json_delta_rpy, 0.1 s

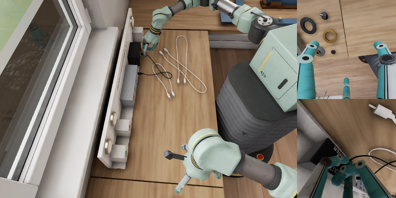R 511 -528 766, 41 10 -91, -19 98 2, 9, tips 0 -2 139, -18 -10 95, -7 13 149. L 560 242 991, 0 0 -100, 0 -100 0, 142, tips 0 82 147, 71 -41 147, -71 -41 147. Base. Camera 716 338 1690, -11 -50 -86, -96 29 -4

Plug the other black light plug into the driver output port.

{"right": {"position": {"x": 0.6, "y": -0.8, "z": 0.5}, "grip": 0.00, "thumb": {"thumb_x": 0.0, "thumb_y": -1.0, "thumb_z": -1.3}}}
